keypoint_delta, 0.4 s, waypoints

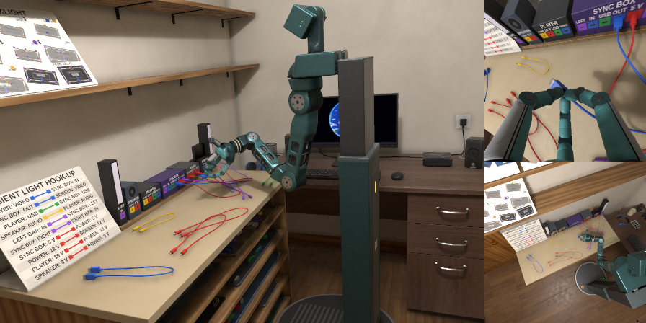R -190 474 1695, -70 69 -17, 50 65 57, 2, tips 0 -13 152, 7 4 149, -7 4 149. Base. Camera 1426, -2 25 97, 100 9 0

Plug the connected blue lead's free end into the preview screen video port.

R549489571478480573489490564t500502499i485492489m515492489 B500500500
